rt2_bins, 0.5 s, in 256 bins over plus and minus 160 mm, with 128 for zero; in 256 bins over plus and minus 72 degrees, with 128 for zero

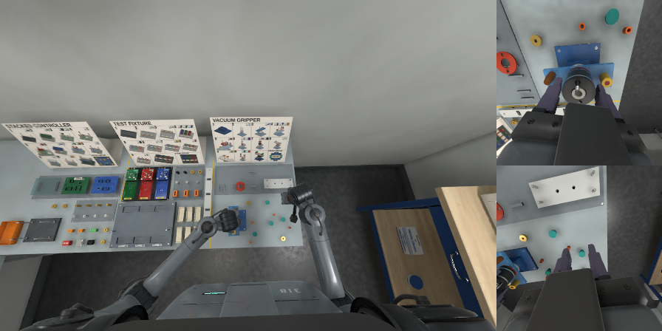R 298 -199 157, 0 0 -100, 0 -100 0, 35. L 212 75 104, 0 0 -100, -97 26 0, 64. Base. Camera 212 -2 981, 31 -1 -95, -3 -100 0

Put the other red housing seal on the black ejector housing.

0 128 128 128 128 128 128 161 129 127 135 128 128 128 65 128 128 128
